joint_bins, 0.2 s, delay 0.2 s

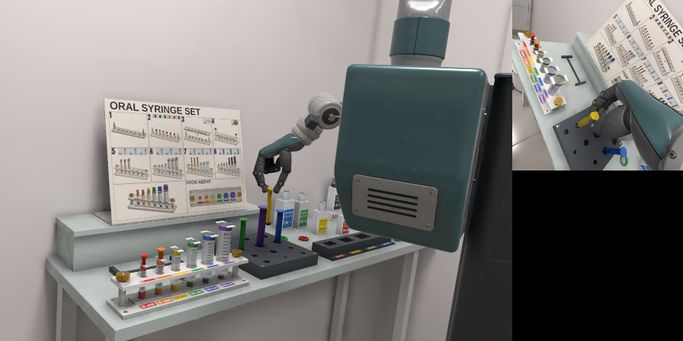R joints 110 94 -107 139 -107 60 -149, 393 -250 223, 1 1 -100, 95 31 1, 11, tips 14 33 124, 24 58 126, 6 59 125, -10 40 60, -21 40 54. Torso joints 755. Base. Camera -87 645 411, 50 -85 -15, -85 -52 10

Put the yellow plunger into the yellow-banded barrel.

134 90 124 125 120 132 165 0 128 128 128 128 128 128 128 128 128 128 128 128 128 128 128 128 128 128 128
